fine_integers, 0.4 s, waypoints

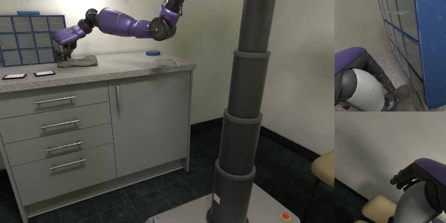R 659 78 1329, 0 0 -100, 100 0 0, 168, tips 26 -18 216, 37 182 218, 7 183 219, -22 184 213, -49 181 180. L -542 1051 960, -17 37 -91, 98 3 -17, 0, tips 27 -72 215, 28 -99 217, 12 -79 110, -17 -75 98, -39 -73 89. Camera -663 -636 1231, 43 82 -39, 89 -46 0
65942,7753,132861,-22221,-22203,-11,16800,2617,-1850,21619,3687,18235,21831,694,18312,21929,-2193,18382,21281,-4910,18074,18003,-54185,105141,95970,-19384,-19323,-2007,0,2691,-7175,21513,2836,-9850,21701,1178,-7894,10958,-1748,-7533,9796,-3866,-7276,8872

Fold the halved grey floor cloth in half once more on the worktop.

65974,7766,132835,-22222,-22207,-13,16800,2613,-1849,21619,3689,18233,21832,691,18310,21930,-2195,18379,21282,-4911,18071,18005,-54200,105245,95870,-18780,-18746,-779,0,2795,-7989,21159,2985,-8703,21353,1078,-7794,11508,-1748,-7433,10296,-3716,-7076,9522
